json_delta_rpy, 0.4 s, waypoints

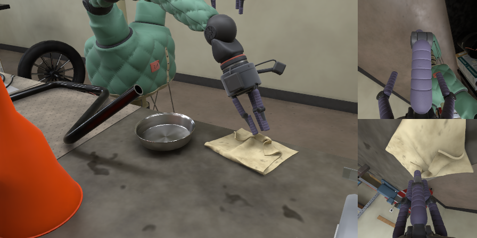R 817 -483 951, 53 -20 -82, -77 29 -57, 19. L 540 -55 1126, 0 0 -100, 0 -100 0, 102. Camera 1027 -1122 1323, -50 73 -46, 84 54 -5

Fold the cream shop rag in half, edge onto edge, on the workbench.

{"right": {"position": {"x": -14.9, "y": -59.7, "z": 1.5}, "rotation": {"roll": -2.9, "pitch": -7.7, "yaw": 20.6}, "grip": 0.15}, "left": {"position": {"x": 0.2, "y": -0.6, "z": -0.2}, "rotation": {"roll": 0.0, "pitch": -0.1, "yaw": 0.0}}}
